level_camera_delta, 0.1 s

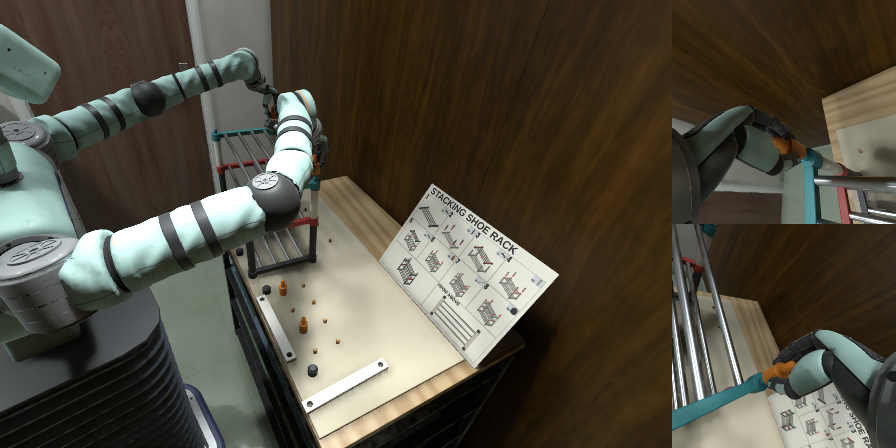R -24 437 835, 1 100 1, 52 -2 85, 14, tips 13 25 104, 20 52 106, 5 51 105. L -189 438 1188, 1 100 1, -52 2 -85, 13, tips 13 -25 104, 21 -52 105, 5 -50 105. Base. Camera 783, 4 60 80, 100 -7 0

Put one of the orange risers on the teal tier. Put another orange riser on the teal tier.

R501501498500500500487t502521492i497486495m500490495 L500501498500500500487t503479492i497514494m500508496 B500500500
